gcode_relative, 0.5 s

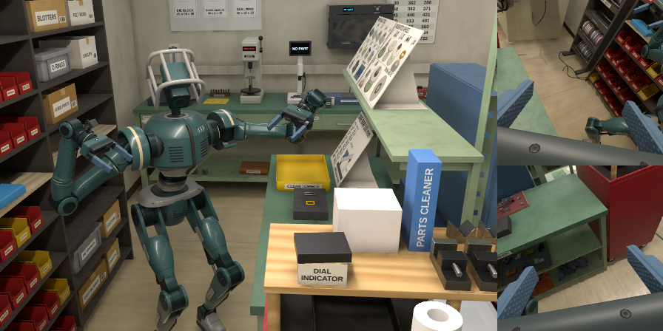R 290 -357 345, 71 48 -52, 57 -82 1, 110. L 462 212 384, 6 -88 -47, -98 -15 16, 110. Base. Camera 1762 -867 887, -76 54 -35, 59 81 -2

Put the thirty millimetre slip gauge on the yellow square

M100 (base) 7.1 12.5 -3.6
